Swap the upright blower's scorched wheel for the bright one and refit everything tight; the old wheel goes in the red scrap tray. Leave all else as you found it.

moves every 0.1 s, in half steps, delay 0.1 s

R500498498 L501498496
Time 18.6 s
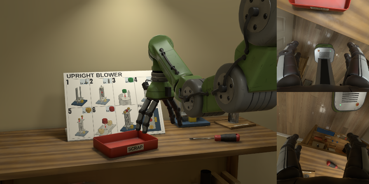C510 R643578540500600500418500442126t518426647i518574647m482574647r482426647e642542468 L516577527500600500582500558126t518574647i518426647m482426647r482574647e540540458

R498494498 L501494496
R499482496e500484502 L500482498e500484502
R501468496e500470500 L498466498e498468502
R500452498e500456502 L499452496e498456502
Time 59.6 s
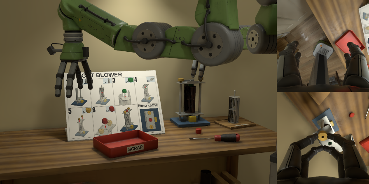C510 R568554659486599503483500401019t519482646i518518646m482505641r482495641e596505583 L448545518501600500529500596126t518574647i518426647m482426647r482574647e510506478

R505496483502382498500e493470517
R509496485502382498500e491482517
R513496486500382500500e490490519
R514496489500382500500e489492516
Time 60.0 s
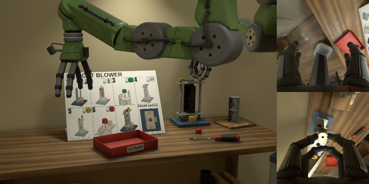C510 R569554655489599491566501425019t519483645i518518646m482505641r482495641e595499586 L448545518501600500529500596126t518574647i518426647m482426647r482574647e510506478

R516496493500382500500e488492512
R517496497500382498500e488494510
R515496499500390498500e489488504
R510494500500432500500
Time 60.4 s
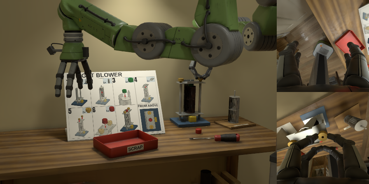C510 R572554654500599486600500505019t519482646i518518646m482505641r482495641e593497588 L448545518501600500529500596126t518574647i518426647m482426647r482574647e510506478

R504496501502476500500
R502496498502496500500
hold
Rt500520492i501471486m500483491r500517491
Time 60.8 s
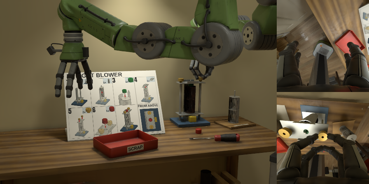C510 R574554654505599487594500535019t519482646i518518646m482505641r482495641e592496588 L448545518501600500529500596126t518574647i518426647m482426647r482574647e510506478

Rt500507498i500489497m500494498r500506498
Rt500499500i500501500m500501500r500499500
Ri500501500
R498498498500508500500t500499499i500502499m500501499r500499499
R495498495500546500500t500499500i500502500m500502500r500498500
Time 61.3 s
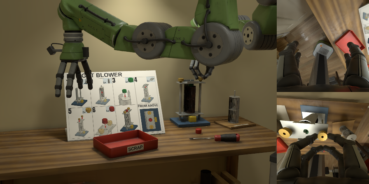C510 R574553654505599487594500534024t519480646i518520647m482507642r482493642e592496588 L448545518501600500529500596126t518574647i518426647m482426647r482574647e510506478

R489498494500588500500t500495500i500505500m500508501r500492501
R486498497500606500500t500494500i500505500m500513503r500487503
R488494500500608500500m500513503r500487503
R489492502502608502500t500499500m500510503r500490503
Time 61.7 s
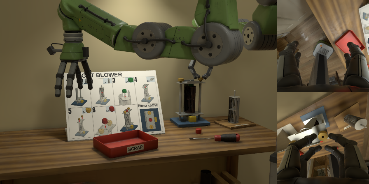C510 R571553654496599487595500470034t519474646i518524646m482517644r482484644e594502589 L448545518501600500529500596126t518574647i518426647m482426647r482574647e510506478

R491494504502608502500m500506502r500494502
R493498507500608500500r500496501
R492498509498610500500m500502501
R494498509500610500500
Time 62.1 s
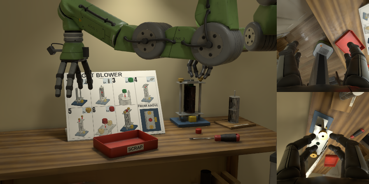C510 R569552656488599493552501415036t519474646i518526646m482524646r482476646e595509587 L448545518501600500529500596126t518574647i518426647m482426647r482574647e510506478

R498498512500608500500
R502498511500608502500
R506498511502608502500
R508498510500608500500
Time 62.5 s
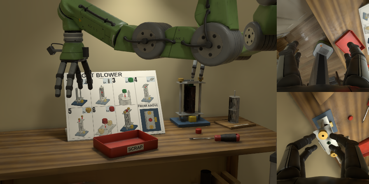C510 R569552660487599506462500407036t519474646i518526646m482525647r482475646e595518586 L448545518501600500529500596126t518574647i518426647m482426647r482574647e510506478

R511498508500610500500
R511498504500610500500
R514500503500608500500
R514498501500608500500
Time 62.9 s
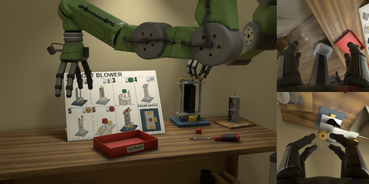C510 R571552662495599514406500465036t519474646i518526646m482525647r482475646e593521585 L448545518501600500529500596126t518574647i518426647m482426647r482574647e510506478

R515496497500610500500
R515498495500608500500
R514498492500608500500
R512500490500608500500
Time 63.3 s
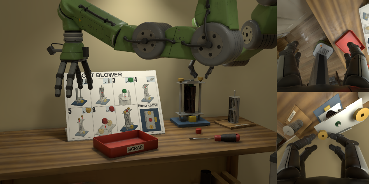C510 R574552662505599513407500536036t519474646i518526646m482525647r482475646e592521586 L448545518501600500529500596126t518574647i518426647m482426647r482574647e510506478

R511502488500608500500e492482509
R507504485500608500500e495472505
R505502485500600500500e497468506
R504500489500562500500e497478504
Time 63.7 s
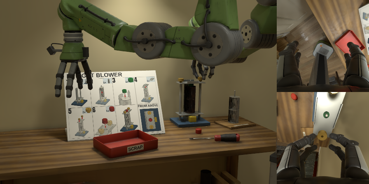C510 R576553659513599505463500593036t519474646i518526646m482525647r482475646e590518587 L448545518501600500529500596126t518574647i518426647m482426647r482574647e510506478

R503498494502522500500
hold
R501496496500500500500
R501498496
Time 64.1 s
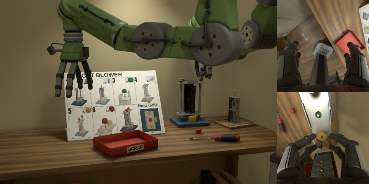C510 R577554658514599502491500600036t519474646i518526646m482525647r482475646e590515587 L448545518501600500529500596126t518574647i518426647m482426647r482574647e510506478

hold
Rt500502500i500498500m500497500r500502500
Rt500507500i500492500m500491500r500507500
R499498494t500511500i500489500m500488500r500511500
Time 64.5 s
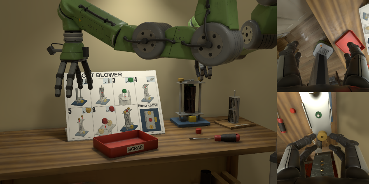C510 R577554658514599501491500600033t519475646i518525646m482524647r482476646e590515588 L448545518501600500529500596126t518574647i518426647m482426647r482574647e510506478

Rt500511500i500489500m500495499r500511500
R500496498500492500500t500497500i500501500m500494500r500504500e500490498
R499498504500454500500t500499499i500497499m500499500r500501500e502486490
R498498508500412500500t500513495i500483493m500485494r500512494
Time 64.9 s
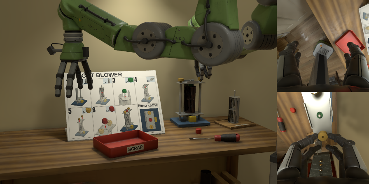C510 R577553658514599502483500599025t519479647i518520647m482514647r482486646e590514587 L448545518501600500529500596126t518574647i518426647m482426647r482574647e510506478

R495498507500394500500t500524491i500469486m500473486r500526487
R493496507500392500500t499529486i500461477m500467479r500533480
R489496506500392500500m500474483r500526484
R487496504500390500500i500461478
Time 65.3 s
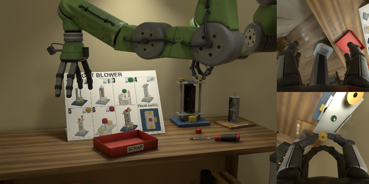C510 R575554661509599511418501558019t518483646i518518646m482505642r482495642e592515584 L448545518501600500529500596126t518574647i518426647m482426647r482574647e510506478

R485496501502390500500
R486496497502392500500
R487496495500392500500
R485496491500390500500
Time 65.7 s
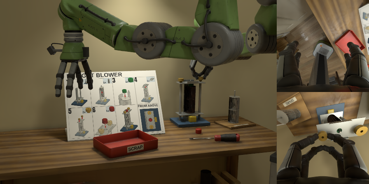C510 R572554662497599515402501478019t518483646i518518646m482505642r482495642e594515582 L448545518501600500529500596126t518574647i518426647m482426647r482574647e510506478

R486496489500390500500
R489496486500390500500
R491496484500392500500
R493496482500392500500
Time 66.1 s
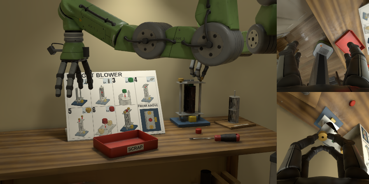C510 R569553660488599508450501413019t518483646i518518646m482505642r482495642e595512582 L448545518501600500529500596126t518574647i518426647m482426647r482574647e510506478

R496496481500390500500
R499496482500390500500
R501496482500392498500
R505496483500392498500
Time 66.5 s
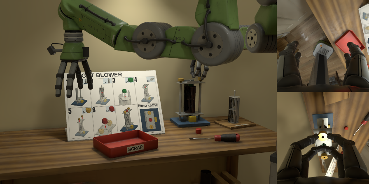C510 R568553657486599496531501405019t518483646i518518646m482505642r482495642e596505585 L448545518501600500529500596126t518574647i518426647m482426647r482574647e510506478

R507496483500390500500
R509496485500390500500e491472515
R512496488500390498500e487488514
R512496490500398498500e488494510
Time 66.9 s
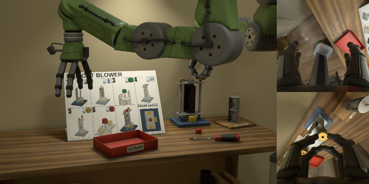C510 R570553654493599488591501459019t518483646i518518646m482505642r482495642e594498587 L448545518500600500529500596126t518574647i518426647m482426647r482574647e510506478

R509494494500438500500t501527487i499462479
R503492496500478500500i499462479
R501494496i499462479
Rt500522490i498469485m500482489r500518490
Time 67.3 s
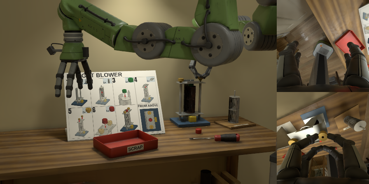C510 R571552654499599486600500496019t519483646i518518646m482505642r482495642e593496588 L448545518501600500529500596126t518574647i518426647m482426647r482574647e510506478

Rt500515494i498478491m500490495r500509496
Rt500513496i498480493m500493497r500507498
R500496498t500513495i498480492r500507497
R501484496i498480492
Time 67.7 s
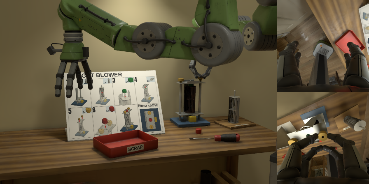C510 R572552653499599486600500496021t519482647i518518647m482505643r482494643e593496588 L448545518501600500529500596126t518574647i518426647m482426647r482574647e510506478

R503470494i498480492m500492496e497494504
R504466489500504500500i498480492e500496500
R510472480500508500500t500515494i498478491m500490495r500510495
R520484459500518500500i498478491
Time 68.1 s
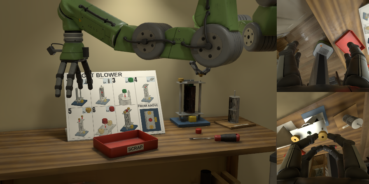C510 R573546652499599487600500493020t519482647i518518647m482505643r482494643e594495586 L448545518501600500529500596126t518574647i518426647m482426647r482574647e510506478

R530494439498528500500i498478491
R536502431498534500500t500518492i499474489m500486493r500513493
R533510433498536500500t499521491i499471486m500483491r500516491
R531520437498540500500t499523489i499467484m500480488r500520489
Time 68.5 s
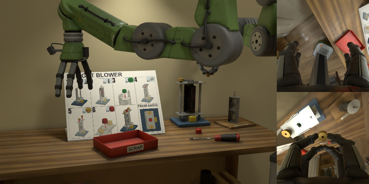C510 R578547640496599488596501473020t519482647i518518647m482505643r482494643e598499576 L448545518501600500529500596126t518574647i518426647m482426647r482574647e510506478

R527530442498542500500t500525488i499464481m500477486r500523487
R524544448498546500500t500527486i499461478m500474483r500526484
R521556453498548500500i499461478r500525484
R520568461498552500500i499461478
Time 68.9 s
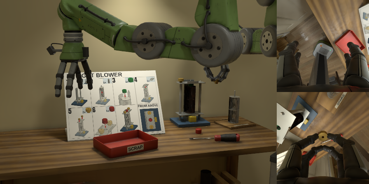C510 R584554628491599490582501443019t519483646i518518647m482505643r482495643e603508563 L448545518501600500529500596126t518574647i518426647m482426647r482574647e510506478

R516576469498554500500i499461478
R513584474498556500500i499461478
R510592481498558500500i499461478
R509600487500558500500i499461478
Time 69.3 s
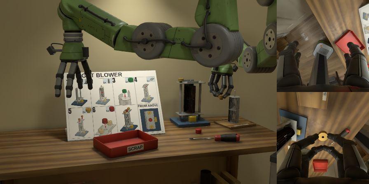C510 R587572622488599493552500414019t518483646i518518647m482505643r482495643e605524553 L448545518501600500529500596126t518574647i518426647m482426647r482574647e510506478

R506606491500556500500i499461478
R503600494502546500500i498461478
R502590498502536500500i498461478
R502570498502520500500i498461478
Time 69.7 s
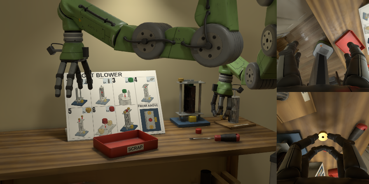C510 R588594621486599497516499401019t518483646i518518647m482505643r482495643e607538547 L448545518501600500529500596126t518574647i518426647m482426647r482574647e510506478

R502552498i498461478
R500534500i498461478
R500520500i498461478
Ri498461478
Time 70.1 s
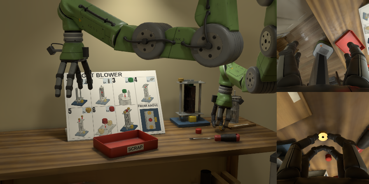C510 R588605622486599498510500401019t518483646i518518647m482505643r482495643e607541546 L448545518501600500529500596126t518574647i518426647m482426647r482574647e510506478

R502502498t500521490i498468484m500481489r500518490
Rt500515494i498477490m500490495r500509495
Rt500513495i498480492m500493496r500507497
Rt500511496i498483494m500493497r500507497
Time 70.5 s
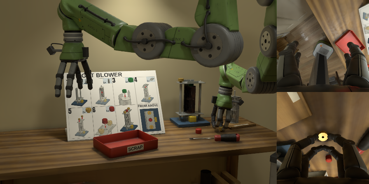C510 R588606622486599499510500401020t518483646i518519647m482505643r482494643e607542546 L448545517501600500529500596126t518574647i518426647m482426647r482574647e510506478

Rt500504499i499494499m500497499r500503499
Rt500500499i500499500m500499500r500501500
Rt500499500i500501500m500501500r500499500
Rt500499500i500501500
Rt500498499i500502499m500502499r500498499
R500496498t500495499i500505499m500508500r500492500
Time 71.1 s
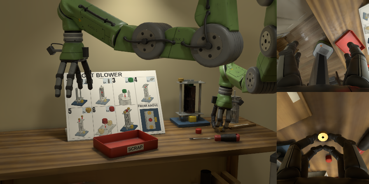C510 R588606622486599499511500401024t518481647i518521647m482507644r482492644e607542546 L448545518501600500529500596126t518574647i518426647m482426647r482574647e510506478

R500482498t500492500i500507499m500515502r500486502
R500468500500502500500t500495501i500504500m500514503r500486503
R500454500500512500500t500499500i500501500m500510502
R499440504500526500500t500501500i500499500m500506501r500494501
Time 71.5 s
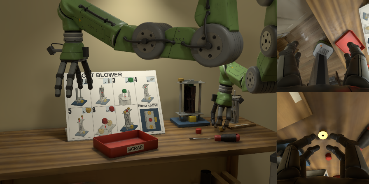C510 R588601622486599499509500400037t518473646i518527646m482521646r482479645e607541546 L448545518501600500529500596126t518574647i518426647m482426647r482574647e510506478

R499424506500550500500r500497501
R496410511500574500500
R493406517500592500500
R490408520498600502500
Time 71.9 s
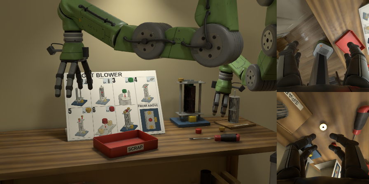C510 R587586624487599505474501404035t518475646i518526646m482525646r482475646e607539545 L448545518501600500529500596126t518574647i518426647m482426647r482574647e510506478

R487414524498602502500
R487420526500602500500
R483428525500600500500
R481436525500600500500e478460541
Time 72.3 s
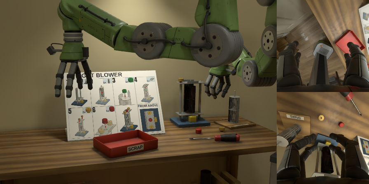C510 R585568629493599513414501449035t518475646i518526646m482525646r482475647e604535551 L448545518501600500529500596126t518574647i518426647m482426647r482574647e509506478

R476440528500600500500e476442538
R470442527500600502500e472432539
R464448528500600502500e469432543
R458456529500600500500e465430546
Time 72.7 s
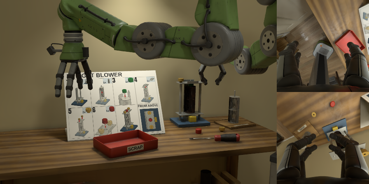C510 R580554635504599514403500523035t518475646i518526646m482525646r482475647e599524559 L448546518501600500529500596126t518574647i518426647m482426647r482574647e510506478

R449462531500600500500e460428549
R445468532502600500500e457428555
R438476535502598500500e454436558
R434484536502592502500e451448566
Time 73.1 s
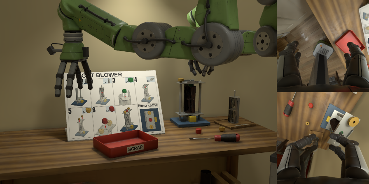C510 R569546642513599507446501584035t518475646i518526646m482525646r482475647e591508571 L448545518501600500529500596126t518574647i518426647m482426647r482574647e510506478

R435490532502578502500e452464560
R444496528502560500500
R462504519502538500500
R482510509502520502500
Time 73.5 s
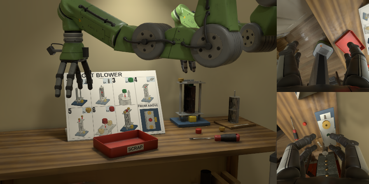C510 R554544650516599498506501600035t518475646i518526646m482525646r482475647e579498585 L448545518500600500529500596126t518574647i518426647m482426647r482574647e510506478

R496510499
hold
hold
R502500498502500500500
